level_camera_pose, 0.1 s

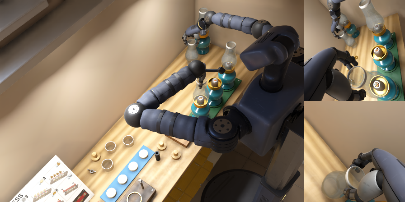R 94 1314 1410, 0 100 0, -95 0 31, 43, tips 15 17 124, 24 75 126, 6 76 125, -10 40 64, -21 39 58. L 106 1145 970, 1 100 0, -14 0 -99, 55, tips 15 -12 125, 24 -82 126, 6 -81 126, -10 -42 57, -22 -41 51. Base. Camera 1479, -9 79 60, 99 11 0
R523829602500600500405500531043t500500500i500500500m500500500r500500500l500500500 L526786492501600500486500401055t500500500i500500500m500500500r500500500l500500500 B500500500

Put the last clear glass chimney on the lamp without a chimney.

R523828602500600500405500531027t501518497i499490498m500490498r500500497l501500497 L527779492501600500486500401092t501520500i500480500m500476500r500501507l501502506
